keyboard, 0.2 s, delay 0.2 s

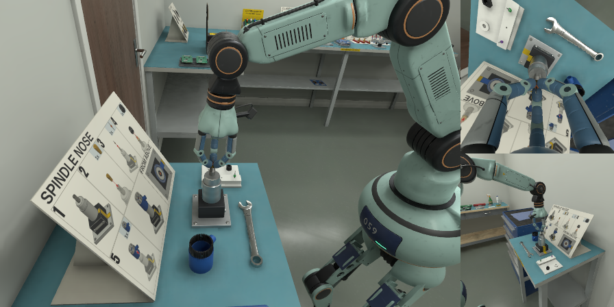R -14 387 561, -7 100 2, 6 2 -100, 4, tips 0 -11 146, 8 4 146, -9 5 146. Camera 553, 4 54 84, 100 -7 0

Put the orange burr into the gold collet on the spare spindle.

> z2 thumb 0 -4 1 index 4 2 1 middle -4 2 1
